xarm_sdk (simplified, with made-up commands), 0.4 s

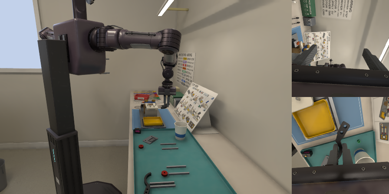R 420 -346 1029, 0 0 -100, 59 -81 0, 9. L 429 304 1241, 71 -71 0, 0 0 100, 110. Base. Camera -413 -919 1349, 72 65 -26, 67 -74 2
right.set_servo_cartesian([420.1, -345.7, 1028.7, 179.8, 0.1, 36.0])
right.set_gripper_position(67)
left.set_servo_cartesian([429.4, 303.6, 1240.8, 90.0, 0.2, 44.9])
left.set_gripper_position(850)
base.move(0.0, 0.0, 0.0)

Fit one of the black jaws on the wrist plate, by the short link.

right.set_servo_cartesian([449.2, -288.8, 1030.4, 179.7, 0.2, 67.6])
right.set_gripper_position(50)
left.set_servo_cartesian([429.4, 304.0, 1240.7, 89.9, 0.2, 44.9])
base.move(0.0, 0.1, 0.0)
